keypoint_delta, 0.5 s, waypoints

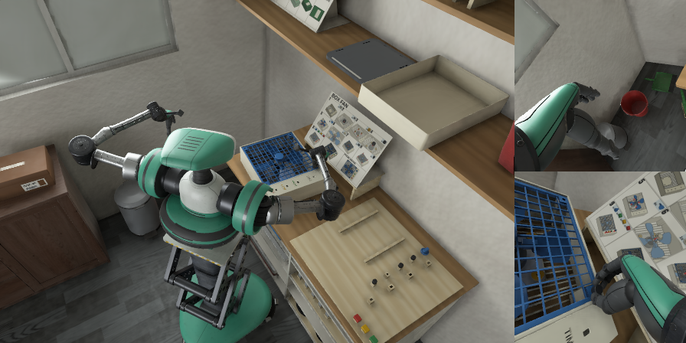R 292 1362 1271, -1 100 2, 36 -1 93, 12, tips 15 32 124, 23 58 125, 6 59 125, -10 43 56, -22 42 51. L -426 1175 1338, 0 100 0, 0 0 -100, 96, tips 15 12 123, 21 -106 124, 4 -106 125, -13 -107 122, -28 -104 102. Base. Camera 2271, 0 74 67, 100 1 0

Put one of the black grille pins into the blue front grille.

R500502500504501512496501489t500506498i500497499m500497499r500500500l501499501 L500500500 B500500500
